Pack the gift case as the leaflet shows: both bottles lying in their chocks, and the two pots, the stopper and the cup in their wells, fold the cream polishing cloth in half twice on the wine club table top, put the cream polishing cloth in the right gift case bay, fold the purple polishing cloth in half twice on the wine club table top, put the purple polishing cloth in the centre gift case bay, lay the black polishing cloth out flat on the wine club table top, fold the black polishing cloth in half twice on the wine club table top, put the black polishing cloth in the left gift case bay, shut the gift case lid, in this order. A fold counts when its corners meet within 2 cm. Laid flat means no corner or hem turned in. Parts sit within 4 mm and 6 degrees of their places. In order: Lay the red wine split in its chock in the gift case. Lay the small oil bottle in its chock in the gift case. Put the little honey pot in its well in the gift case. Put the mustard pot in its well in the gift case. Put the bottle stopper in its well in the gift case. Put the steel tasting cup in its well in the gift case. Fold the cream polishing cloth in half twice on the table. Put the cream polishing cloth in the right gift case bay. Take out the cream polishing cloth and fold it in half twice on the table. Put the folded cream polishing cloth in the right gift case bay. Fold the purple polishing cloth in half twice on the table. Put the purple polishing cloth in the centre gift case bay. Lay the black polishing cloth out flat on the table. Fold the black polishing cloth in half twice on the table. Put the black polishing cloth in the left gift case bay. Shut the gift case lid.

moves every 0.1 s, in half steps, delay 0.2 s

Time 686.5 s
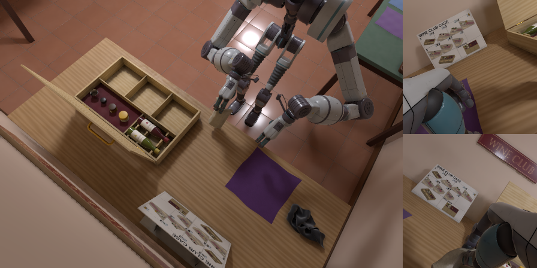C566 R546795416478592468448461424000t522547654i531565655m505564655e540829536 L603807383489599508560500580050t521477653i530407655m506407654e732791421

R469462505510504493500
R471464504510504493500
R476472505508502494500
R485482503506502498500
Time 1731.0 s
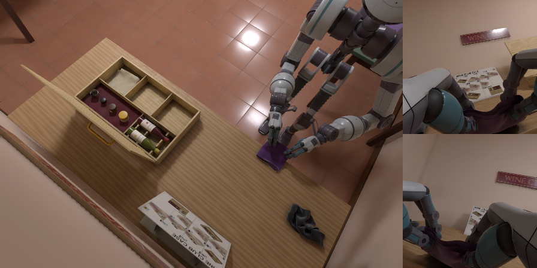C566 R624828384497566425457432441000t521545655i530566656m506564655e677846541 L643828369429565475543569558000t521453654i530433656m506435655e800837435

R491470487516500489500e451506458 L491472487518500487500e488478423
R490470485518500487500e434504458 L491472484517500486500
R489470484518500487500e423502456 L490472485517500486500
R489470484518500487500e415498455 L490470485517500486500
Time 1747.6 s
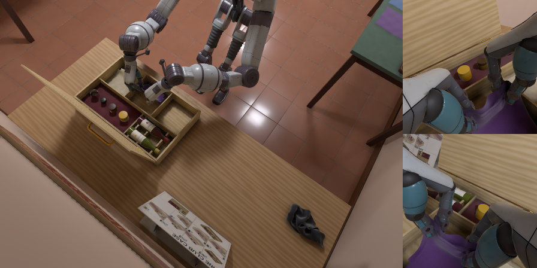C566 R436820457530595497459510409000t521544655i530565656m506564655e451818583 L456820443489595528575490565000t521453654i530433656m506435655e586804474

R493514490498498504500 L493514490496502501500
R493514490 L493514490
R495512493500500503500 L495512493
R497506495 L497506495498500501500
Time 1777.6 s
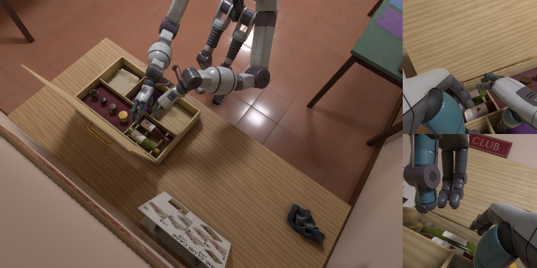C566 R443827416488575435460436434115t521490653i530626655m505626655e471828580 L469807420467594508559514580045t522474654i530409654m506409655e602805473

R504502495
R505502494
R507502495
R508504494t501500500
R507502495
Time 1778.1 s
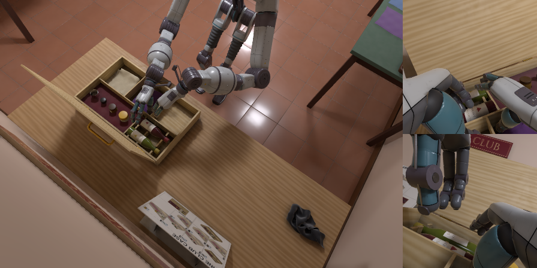C566 R444827415488575435460436434115t522490653i530626655m505626655e471828579 L469807420467594508559514580045t522474654i530409654m506409655e602805473

R505502497
R502502496
hold
Rt500499499
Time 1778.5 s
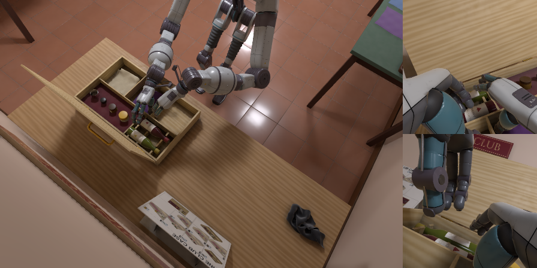C566 R445827414488575435460436434115t522491653i530626655m505626655e472828579 L469807420467594508559514580045t522474654i530409654m506409655e602805473

hold
hold
Rt500499500
hold
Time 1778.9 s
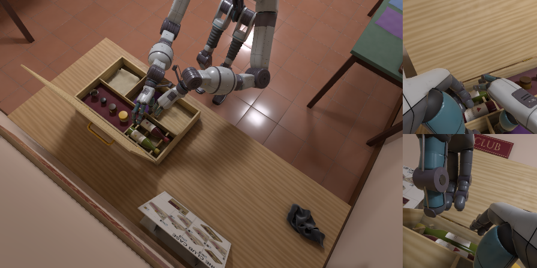C566 R445827414488575435459436434115t522490653i530626655m505626655e473828578 L469807420467594508559514580045t522474654i530409654m506409655e602805473

hold
R500504500
R500498500
R500494500
R498486501
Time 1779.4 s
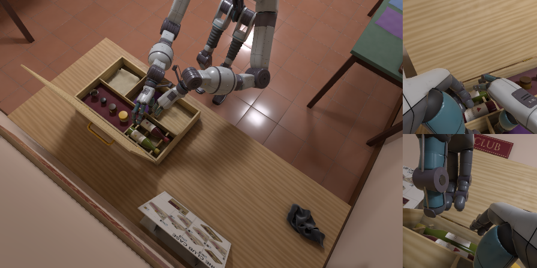C566 R445827414488575435459436435115t522491653i530626655m505626655e473828578 L469807420467594508559514580045t522474654i530409654m506409655e602805473

R500480503
R499478508t500501500
R498482514
R495488518
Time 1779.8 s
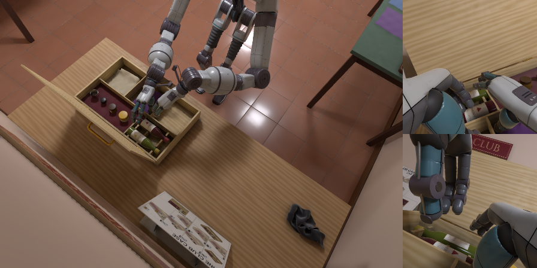C566 R445825414488575435459436435116t522490653i530626655m505626655e472828578 L469807420467594508559514580045t522474654i530409654m506409655e602805473

R495490521
R495490521
R495492523
R496492522
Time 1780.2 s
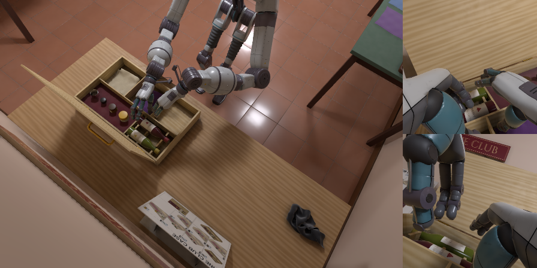C566 R445822418488575434459436435115t522491653i530626655m505626655e470829581 L469807420467594508559514580045t522474654i530409654m506409655e602805473

R496494522
R497494520
R494498516
R497498510
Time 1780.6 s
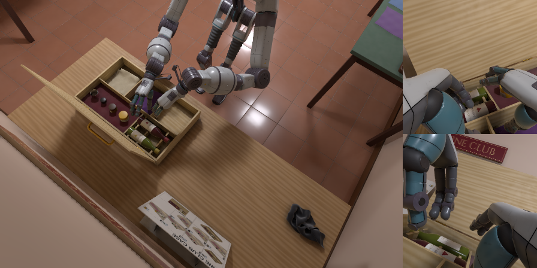C566 R444820422488574434459436435115t522491653i530626655m505626655e469829585 L469807420467594508559514580045t522474654i530409654m506409655e602805473

hold
hold
hold
hold
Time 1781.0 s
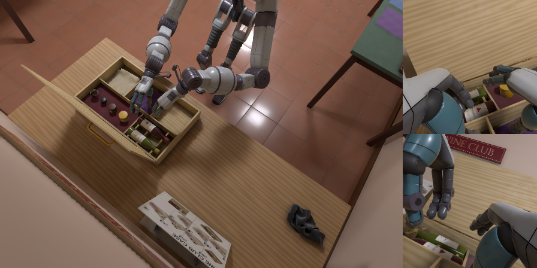C566 R443819425488575434459436435115t522491653i530626655m505626655e468830587 L469807420467594508559514580045t522474654i530409654m506409655e602805473

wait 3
R505502497
R510502493
R515504490498498501500
R516504488
R515506487
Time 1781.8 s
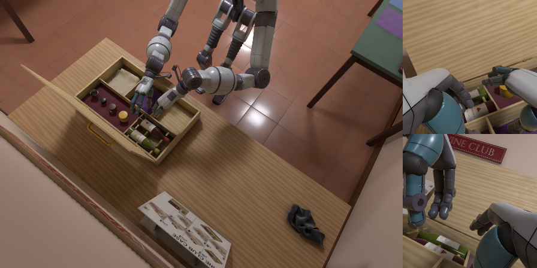C566 R444820424488575434459436435115t522491653i530626655m505626655e469830586 L469807420467594508559514580045t522474654i530409654m506409655e602805473

R514508488
R510514493
R508518497
R504516499
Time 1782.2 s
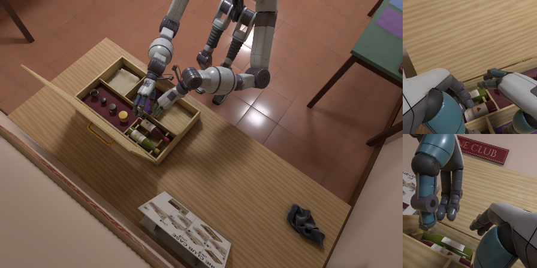C566 R447821421488574434460435435115t522491653i530626655m505626655e471830585 L469807420467594508559514580045t522474654i530409654m506409655e602805473

R502512499
hold
hold
hold
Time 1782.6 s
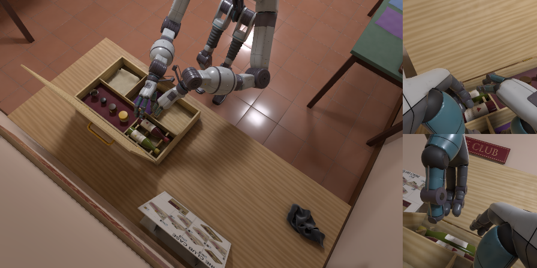C566 R448824421488574434460435435115t522491653i530626655m505626655e473831585 L469807420467594508559514580045t522474654i530409654m506409655e602805473

R500502500
R500506500
R500508500
R500510500
R500508500
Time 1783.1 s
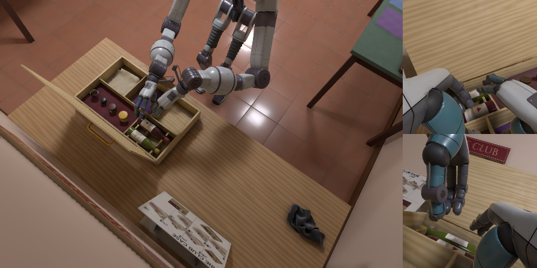C566 R448825421488574434460435435115t522491653i530626655m505626655e473831585 L469807420467594508559514580045t522474654i530409654m506409655e602805473

hold
R500502500
R500504500
hold
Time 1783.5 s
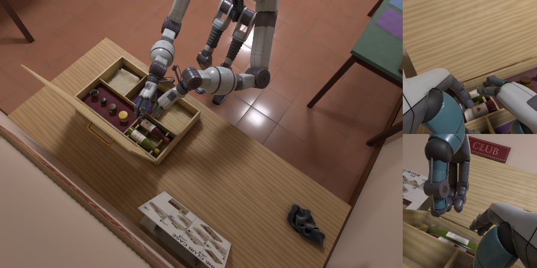C566 R448826421488574434460435435115t522491653i530626655m505626655e474832585 L469807420467594508559514580045t522474654i530409654m506409655e602805473

Rt500499500
R500502500
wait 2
R500502500
hold
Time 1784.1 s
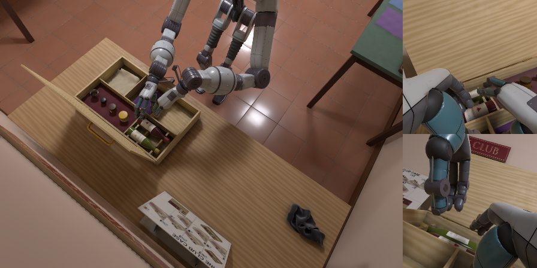C566 R448827421488574434460436435114t522491653i530626655m505626655e474832585 L469807420467594508559514580045t522474654i530409654m506409655e602805473

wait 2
R498502497
R497502495t499498499
R495502493
R496502491t499498499
R495502489
R495502489
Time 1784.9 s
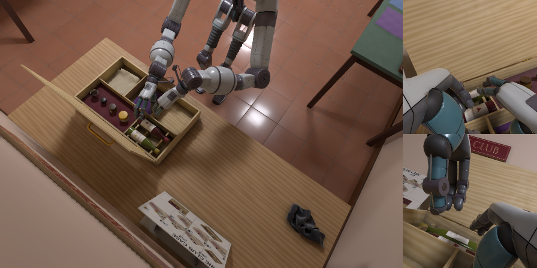C566 R447827420488574434460436435115t522490653i530626655m505626655e474831584 L469807420467594508559514580045t522474654i530409654m506409655e602805473

R493502490t499500500
R493502490t500502500
R494500492t500504501
R497500492t500506501
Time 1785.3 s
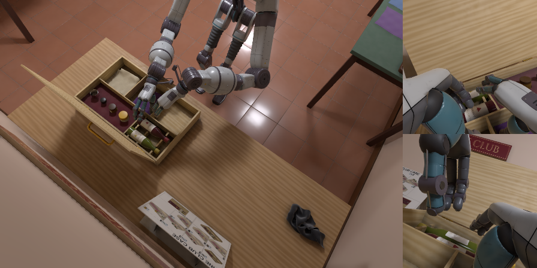C566 R446826418488575434460436434116t521490652i530626655m505626655e473830583 L469807420467594508559514580045t522474654i530409654m506409655e602805473

hold
hold
Rt500497500
Rt500495500
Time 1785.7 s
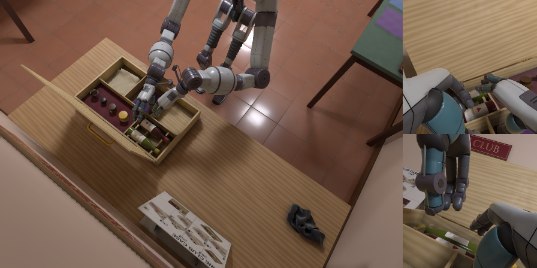C566 R446827417488574434460435435110t522496653i530626655m505626655e473830582 L469807420467594508559514580045t522474654i530409654m506409655e602805473

hold
hold
hold
R500500500t500499500
R500494500
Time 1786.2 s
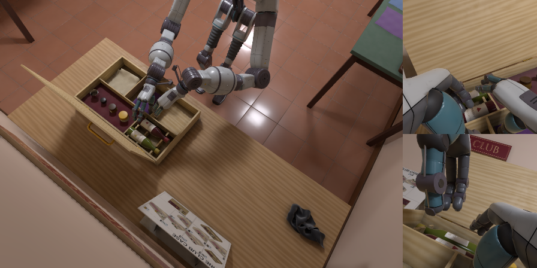C566 R446826417488574434460435435114t522491653i530626655m505626655e473830582 L469807420467594508559514580045t522474654i530409654m506409655e602805473

R497488500
R497480500502500499500
R497478502
R496480508
R492486516
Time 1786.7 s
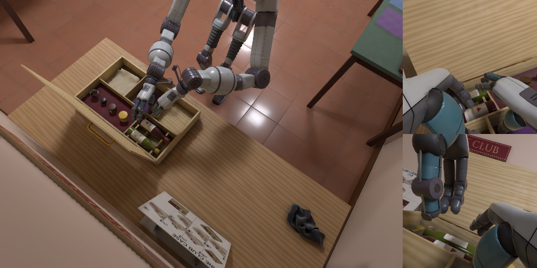C566 R445824417488574434460436435115t521490653i530626655m505626655e472829581 L469807420467594508559514580045t522474654i530409654m506409655e602805473

R489488520
R489490520
R491492519e480498517
R490492517e472494520
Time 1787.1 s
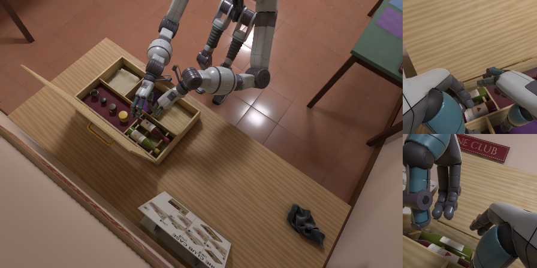C566 R444821420488575434460436434115t521490653i530626655m505626655e470829583 L469807420467594508559514580045t522474654i530409654m506409655e602805473

R490492514e470490516
R494494509e475490513
Re483494507
R501500502
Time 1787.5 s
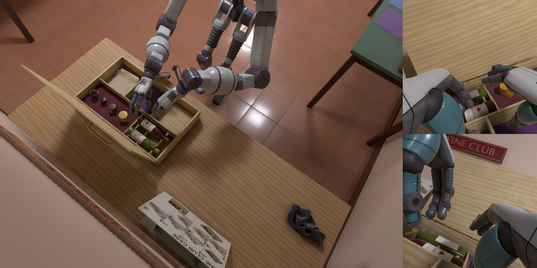C566 R442819423488575434460436434115t521490653i530626655m505626655e465828587 L469807420467594508559514580045t522474654i530409654m506409655e602805473

R500500500
hold
hold
hold
hold
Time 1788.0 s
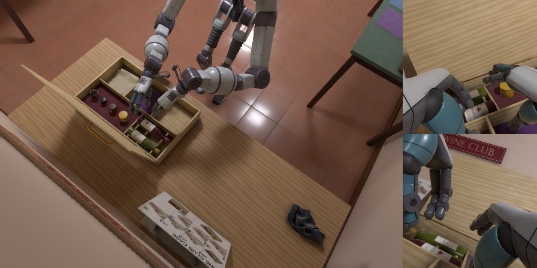C566 R442819424488575434460436434115t521490653i530626655m505626655e463827588 L469807420467594508559514580045t522474654i530409654m506409655e602805473

R505502497
R510504490
R515506487
R517506486
R515510487498502501500
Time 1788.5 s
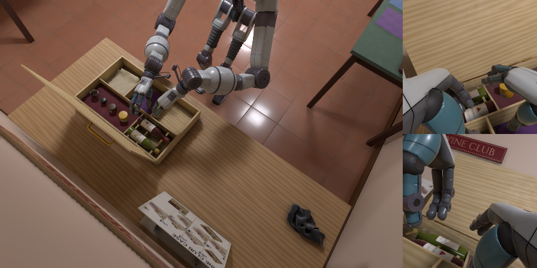C566 R443819423489575434460436434115t521490653i530626655m505626655e464828587 L469807420467594508559514580045t522474654i530409654m506409655e602805473

R514512488
R510516490
R507518493
R504520495
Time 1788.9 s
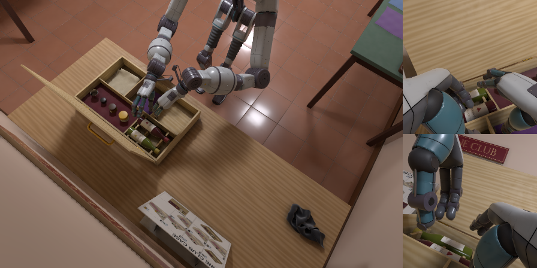C566 R446821420488574434460435435115t521490653i530626655m505626655e468829584 L469807420467594508559513580045t522474654i530409654m506409655e602805473

R502514496
hold
hold
hold
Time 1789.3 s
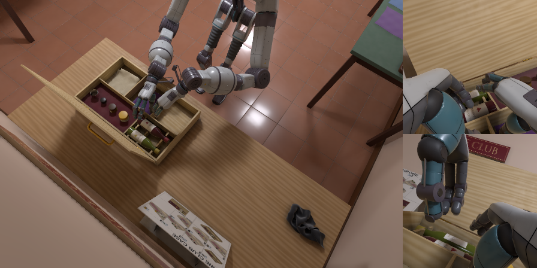C566 R447824419488574434460435435115t521490653i530626655m505626655e470830584 L469807420467594508559514580045t522474654i530409654m506409655e602805473

R500502500
R500506500
R500510500
R500510500
R500508500
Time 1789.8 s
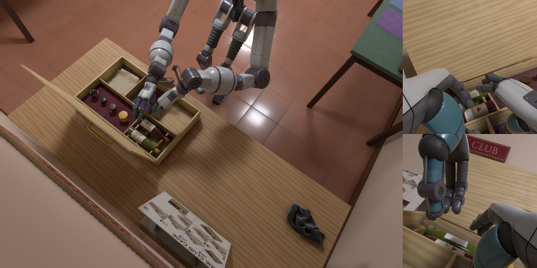C566 R447825419488574434460435435115t521490653i530626655m505626655e470830584 L469807420467594508559514580045t522474654i530409654m506409655e602805473

hold
R500504500
hold
R500504500
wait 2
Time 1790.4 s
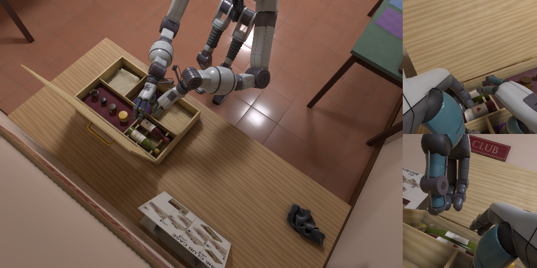C566 R447826419488574434460436435115t521491653i530626655m505626655e471830584 L469807420467594508559514580045t522474654i530409654m506409655e602805473

hold
hold
Rt500499499
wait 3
Rt499498499
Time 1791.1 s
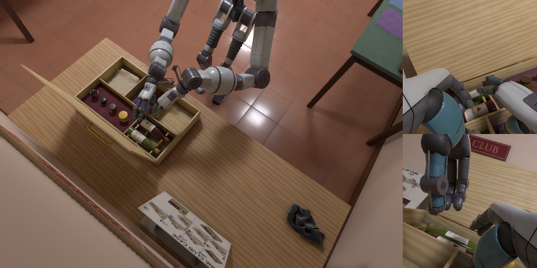C566 R447827419488574434460436435114t522491653i530626655m505626655e471830584 L469807420467594508559514580045t522474654i530409654m506409655e602805473

Rt499497498
Rt499494497
hold
hold
R499502498
